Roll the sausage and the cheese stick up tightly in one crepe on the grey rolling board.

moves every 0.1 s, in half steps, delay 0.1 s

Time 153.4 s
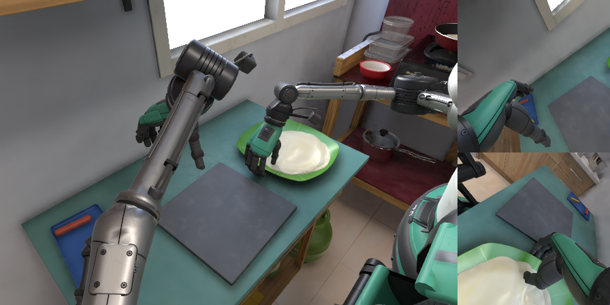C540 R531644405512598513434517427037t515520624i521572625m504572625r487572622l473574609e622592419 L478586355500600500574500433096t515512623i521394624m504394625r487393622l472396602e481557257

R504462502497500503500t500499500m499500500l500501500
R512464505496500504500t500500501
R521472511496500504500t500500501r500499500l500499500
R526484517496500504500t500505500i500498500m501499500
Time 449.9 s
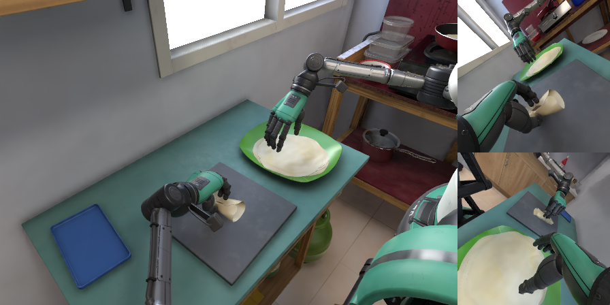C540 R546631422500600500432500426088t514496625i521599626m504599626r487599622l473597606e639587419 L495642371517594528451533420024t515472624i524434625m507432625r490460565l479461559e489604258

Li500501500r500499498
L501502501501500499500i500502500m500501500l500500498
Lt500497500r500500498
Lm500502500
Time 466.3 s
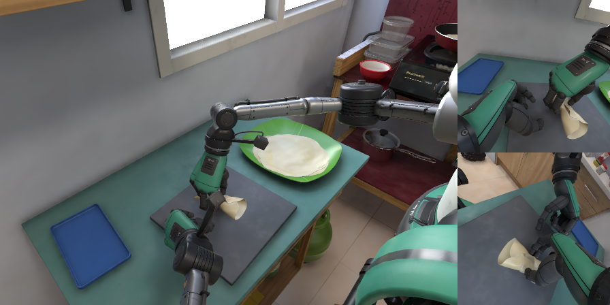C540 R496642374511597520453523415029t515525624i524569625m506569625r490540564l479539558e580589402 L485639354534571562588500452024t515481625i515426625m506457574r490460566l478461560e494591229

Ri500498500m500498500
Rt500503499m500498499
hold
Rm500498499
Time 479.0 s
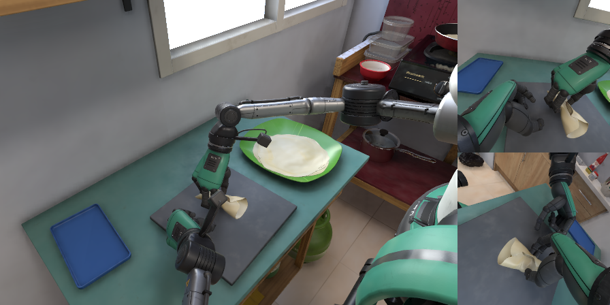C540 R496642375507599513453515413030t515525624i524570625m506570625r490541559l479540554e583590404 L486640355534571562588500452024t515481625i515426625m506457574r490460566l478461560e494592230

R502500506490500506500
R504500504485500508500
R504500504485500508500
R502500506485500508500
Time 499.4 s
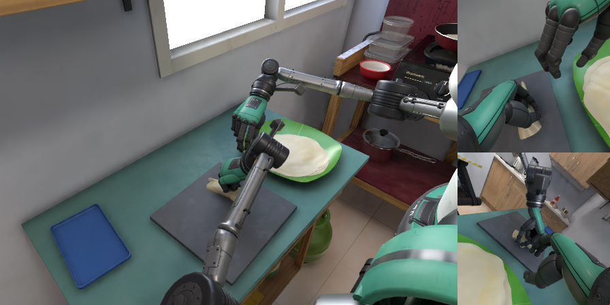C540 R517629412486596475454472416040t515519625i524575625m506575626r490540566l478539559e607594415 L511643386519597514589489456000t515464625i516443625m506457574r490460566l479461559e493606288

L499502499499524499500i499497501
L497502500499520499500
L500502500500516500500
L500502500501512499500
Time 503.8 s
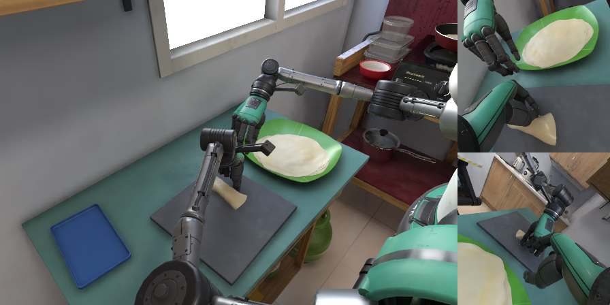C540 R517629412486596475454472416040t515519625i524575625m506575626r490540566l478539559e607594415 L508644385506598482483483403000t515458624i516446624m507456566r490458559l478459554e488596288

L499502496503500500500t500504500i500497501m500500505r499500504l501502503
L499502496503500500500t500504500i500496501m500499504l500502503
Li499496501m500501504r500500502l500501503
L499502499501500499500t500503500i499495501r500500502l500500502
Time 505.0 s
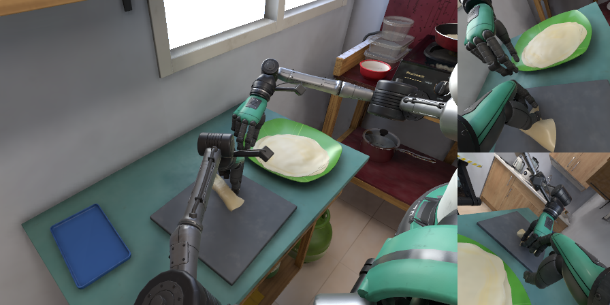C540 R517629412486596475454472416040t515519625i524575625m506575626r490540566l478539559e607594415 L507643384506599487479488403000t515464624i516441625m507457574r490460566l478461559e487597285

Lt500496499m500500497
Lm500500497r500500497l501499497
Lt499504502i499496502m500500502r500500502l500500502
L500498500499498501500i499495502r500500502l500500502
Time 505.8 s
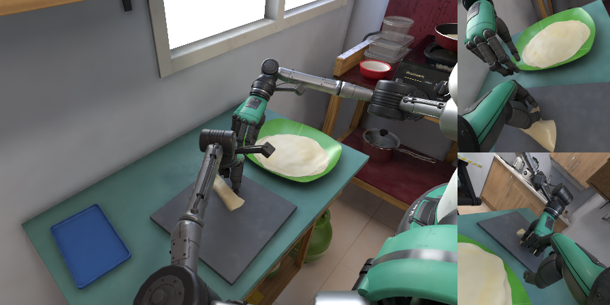C540 R517629412486596475454472416040t515519625i524575625m506575626r490540566l478539559e607594415 L507643385506598483483484403001t515464624i516440626m506457574r490460566l479461559e487596286

L503490503491492502500i500502499
L500490503491492502500
L501490504490494501500
L503492503493494501500
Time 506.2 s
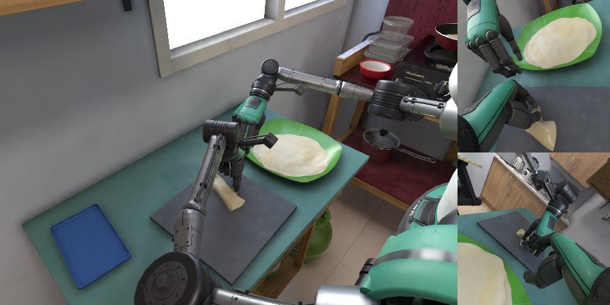C540 R517629412486596475454472416040t515519625i524575625m506575626r490540566l478539559e607594415 L508641385506597476489477403000t515465625i516442625m506457575r490460566l479461560e488594290

L501494501499492501500
L501496499503490500500t500501500i500498500
L500498497506486498500
L500498497507484499500t500502500i499497500
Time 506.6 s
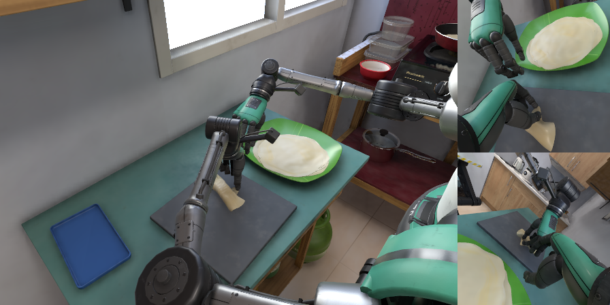C540 R517629412486596475454472416040t515519625i524575625m506575626r490540566l478539559e607594415 L508640385508597476495476403001t515465625i516441625m506457575r490460566l479461560e488593291

L500498497507480499500t500502500
L500498497507480499500t500503500i499497500
L500498497507480499500
L500498497507478499500t500503500i499497501
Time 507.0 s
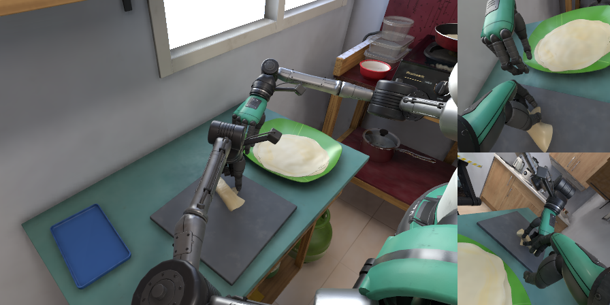C540 R517629412486596475454472416040t515519625i524575625m506575626r490540566l478539559e607594415 L508639385512598483509482402005t515468625i515439625m506457575r490460566l479461560e487595288

L502498496507478499500e495500483
L502498496507480499500t501502500i500497500
L500498497507480499500
L499500499509478498500t500502500i500497500
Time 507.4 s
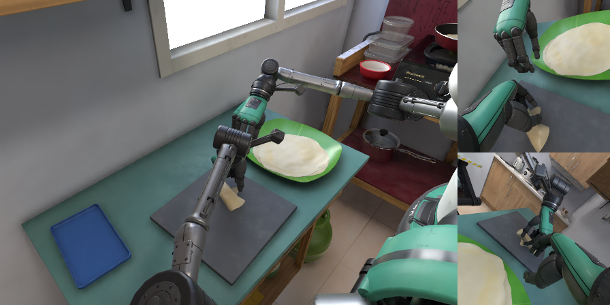C540 R517629412486596475454472416040t515519625i524575625m506575626r490540566l478539559e607594415 L509639384515598490525487404009t515470625i515437625m506457575r490460566l479461560e486595284

L499500499509478498500
L500498497507480499500t500503500i500497500
L499500496507480499500
L499500496507480499500t500503500i499497500
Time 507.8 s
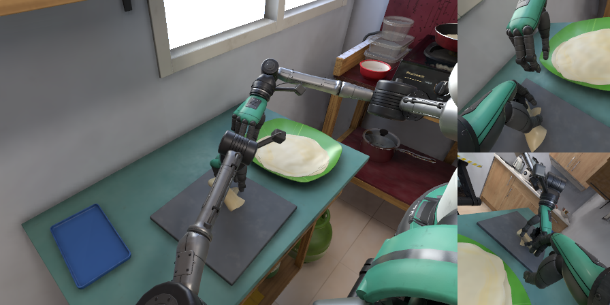C540 R517629412486596475454472416040t515519625i524575625m506575626r490540566l478539559e607594415 L508639384517599499540492408013t515473625i516434625m506457575r490460566l479461560e486597281

L500500497507478499500i499498500
L500502497507480496500t500504500i499496500
L497504497507484493500i500496500
L497504497506486495500t500503500i500496500
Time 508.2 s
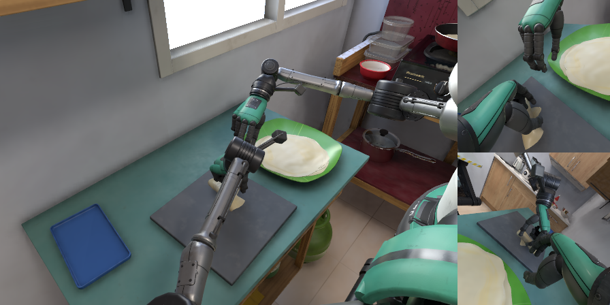C540 R517629412486596475454472416040t515519625i524575625m506575626r490540566l478539559e607594415 L508639384519598507553496415018t515476624i515430625m506457575r490460566l479461560e487599279

L497506497504490496500t500503500
L499504499503494497500
Li500499500
L500500500
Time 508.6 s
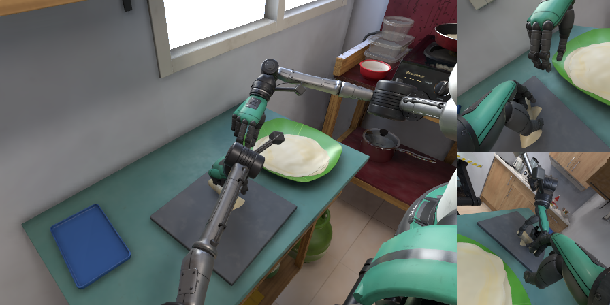C540 R517629412486596475454472416040t515519625i524575625m506575626r490540566l478539559e607594415 L508640384521597511558497419022t515479624i515427625m506457575r490460566l479461560e487601277

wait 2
L499500501
L497502503
L496504504
L494506505499500501500
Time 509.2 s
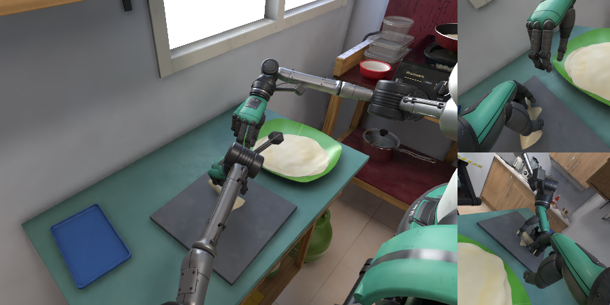C540 R517629412486596475454472416040t515519625i524575625m506575626r490540566l478539559e607594415 L507641384521597511558497419023t515480624i515427625m506457575r490460566l479461560e488601277

L494506505497500503500
L494506505
L494506505500500503500
L493504501500498503500
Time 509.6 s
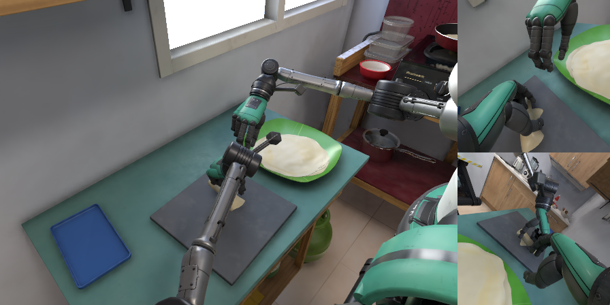C540 R517629412486596475454472416040t515519625i524575625m506575626r490540566l478539559e607594415 L506642385520597510558496419023t515480624i515427625m506457575r490460566l479461560e488601278

L492504497499498501500
L489504494497496500500
L491500492500494500500
L492498491500492500500
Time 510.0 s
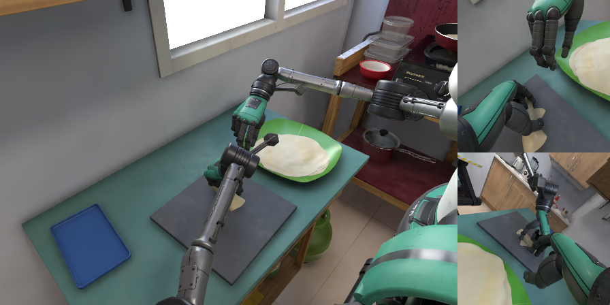C540 R517629412486596475454472416040t515519625i524575625m506575626r490540566l478539559e607594415 L504643385519598509560496420023t515480624i515427625m506457575r490460566l479461560e488601278

L492498488500492500500
L492500488500492500500e496494490
L492500488500490500500
L492498488500490500500
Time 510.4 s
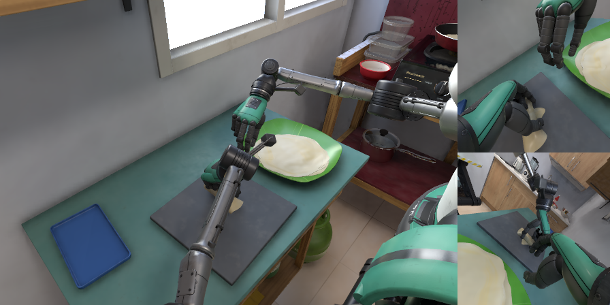C540 R517629412486596475454472416040t515519625i524575625m506575626r490540566l478539559e607594415 L502643383519598511564496423023t515480624i515427625m506457575r490460566l479461560e487601276

L495500488500492500500
L494500490500492500500
L494500490500490500500
L492500488500490500500
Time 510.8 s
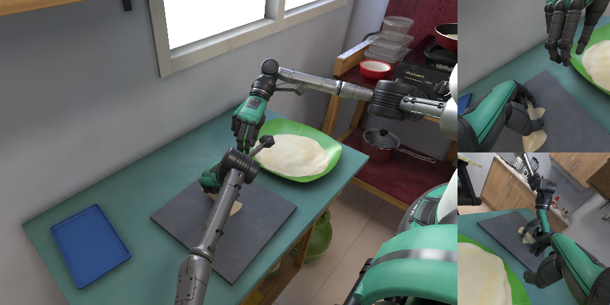C540 R517629412486596475454472416040t515519625i524575625m506575626r490540566l478539559e607594415 L501643381518598512569496428023t515480624i515427625m506457575r490460566l479461560e487601274

L492500488500492500500
L494498490500492500500
L494500490500490500500
L494500490500492500500
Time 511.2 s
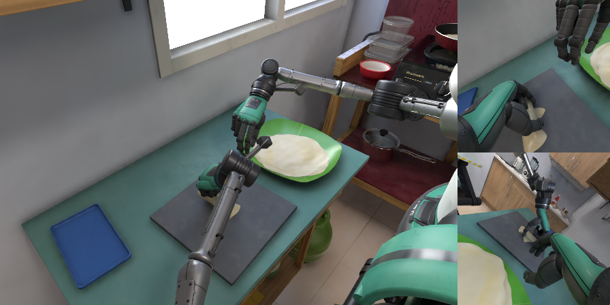C540 R517629412486596475454472416040t515519625i524575625m506575626r490540566l478539559e607594415 L499643378517598513574496433023t515480624i515427625m506457575r490460566l479461560e487601273

L495500488500494500500
L494500487
L494500487
L494498487
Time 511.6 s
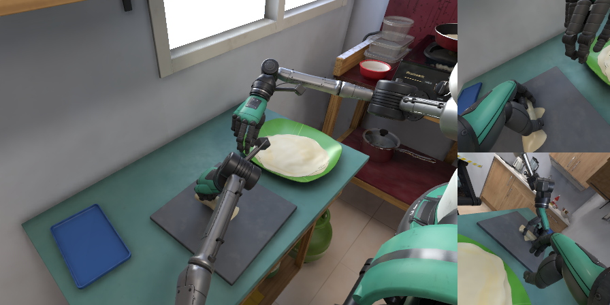C540 R517629412486596475454472416040t515519625i524575625m506575626r490540566l478539559e607594415 L498643376516598514577496437023t515480624i515427625m506457575r490460566l479461560e487601271

L495500488
L496500490
L498500491
hold
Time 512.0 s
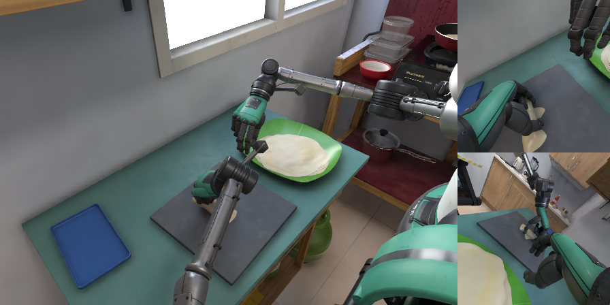C540 R517629412486596475454472416040t515519625i524575625m506575626r490540566l478539559e607594415 L497643374516598514577496437023t515480624i515427625m506457575r490460566l479461560e487601268

hold
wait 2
L501496501
L503492503500502503500
L503488503502504506500
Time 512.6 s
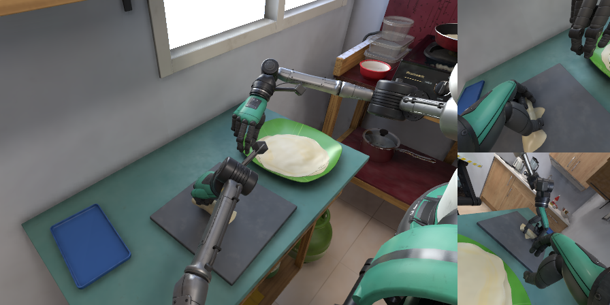C540 R517629412486596475454472416040t515519625i524575625m506575626r490540566l478539559e607594415 L496643373516598514577496436023t515480624i515427625m506457575r490460566l479461560e487601268

L504486502504504504500
L500482497507502499500
L498480494509502495500
L494482490507500493500
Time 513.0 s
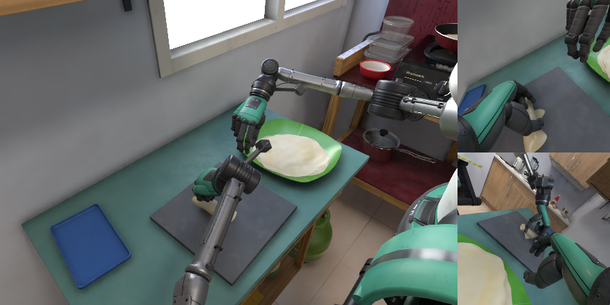C540 R517629412486596475454472416040t515519625i524575625m506575626r490540566l478539559e607594415 L497640374515597517576500435023t515480624i515427625m506457575r490460566l479461560e486600267

L492484488507500493500
L489490488509500492500
L489496488509500492500
L489498488507500493500
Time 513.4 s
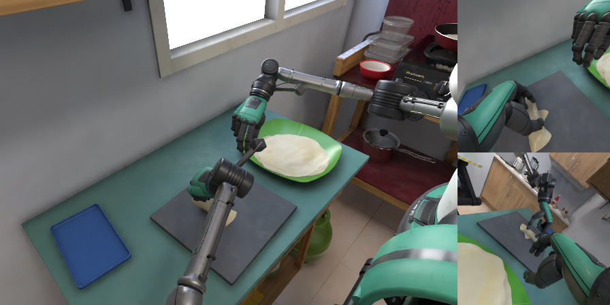C540 R517629412486596475454472416040t515519625i524575625m506575626r490540566l478539559e607594415 L495637372520595523575500434023t515480624i515427625m506457575r490460566l479461560e486599261

L490498485507500493500e499488472
L490500485509500492500
L490500485509500492500
L490500485507500493500
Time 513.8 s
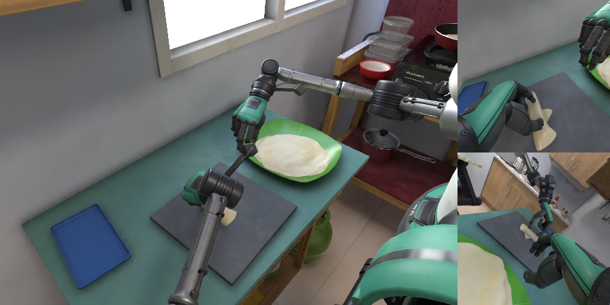C540 R517629412486596475454472416040t515519625i524575625m506575626r490540566l478539559e607594415 L493637369524593528576500434023t515480624i515427625m506457575r490460566l479461560e486597255

L487500485507500493500
L487500485507500493500
L488500487509500492500
L488500487509500492500
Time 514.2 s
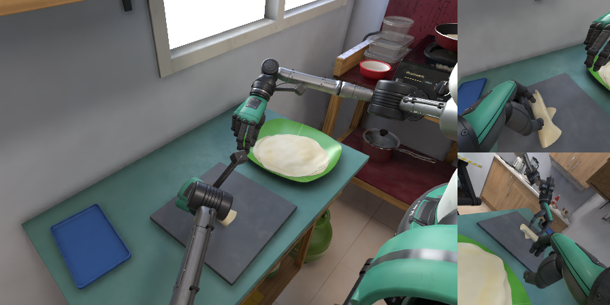C540 R517629412486596475454472416040t515519625i524575625m506575626r490540566l478539559e607594415 L491637366530589534575500434023t515480624i515427625m506457575r490460566l479461560e487596249

L488502487507500493500
L488502487507500493500
L489504488509500492500
L489508488509500492500
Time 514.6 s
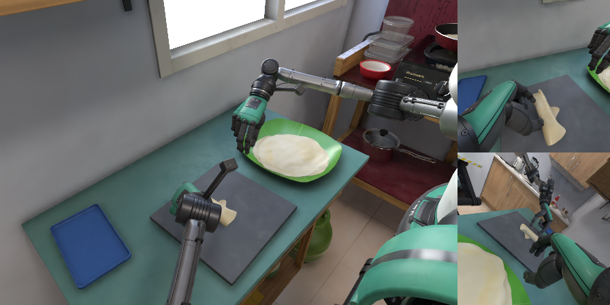C540 R517629412486596475454472416040t515519625i524575625m506575626r490540566l478539559e607594415 L489637364534586538575500434023t515480624i515427625m506457575r490460566l479461560e488594243

L489512488507500493500
L494514490509500495500
L496514493509498495500
L497514497506498495500
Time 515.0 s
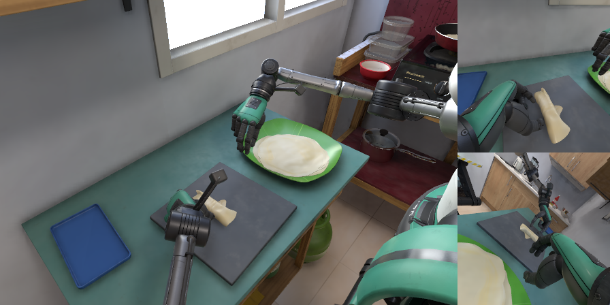C540 R517629412486596475454472416040t515519625i524575625m506575626r490540566l478539559e607594415 L486639361539581544575500434023t515480624i515427625m506457575r490460566l479461560e489593239

L500516500
L501516501
L501514499
L501508499
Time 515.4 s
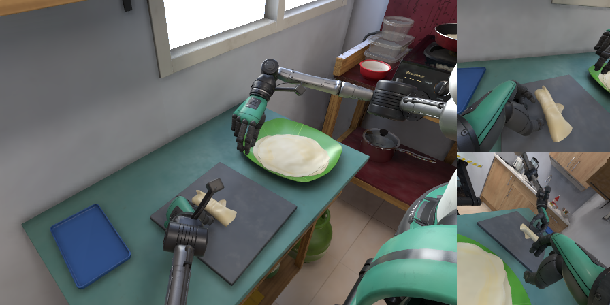C540 R517629412486596475454472416040t515519625i524575625m506575626r490540566l478539559e607594415 L486643361540579547576500435023t515480624i515427625m506457575r490460566l479461560e490594239

hold
hold
hold
L503500503
L504500504
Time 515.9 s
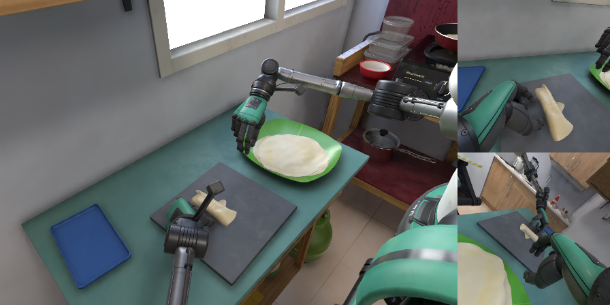C540 R517629412486596475454472416040t515519625i524575625m506575626r490540566l478539559e607594415 L486644361540579547576500435023t515480624i515427625m506457575r490460566l479461560e490595238

L505500506
L507500507
L509498510
L509498510499502501500
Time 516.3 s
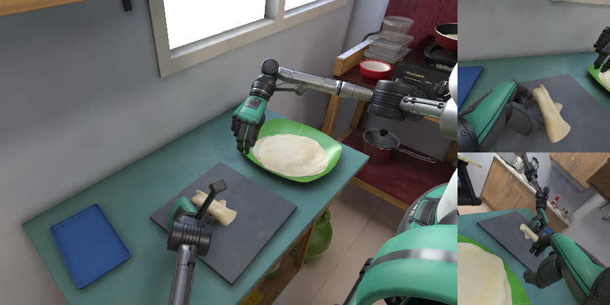C540 R517629412486596475454472416040t515519625i524575625m506575626r490540566l478539559e607594415 L488644363540579547576500435023t515480624i515427625m506457575r490460566l479461560e490596240

L509494510497502503500
L509492510497500503500
L509492510
L509492510499500501500
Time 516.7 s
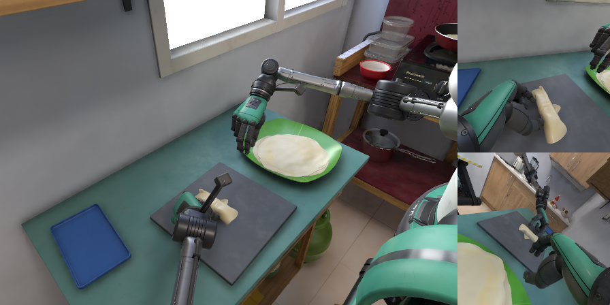C540 R517629412486596475454472416040t515519625i524575625m506575626r490540566l478539559e607594415 L489643365539580545575500434023t515480624i515427625m506457575r490460566l479461560e490597242

L509492510
L511492512
L511494512
L509494510499500501500
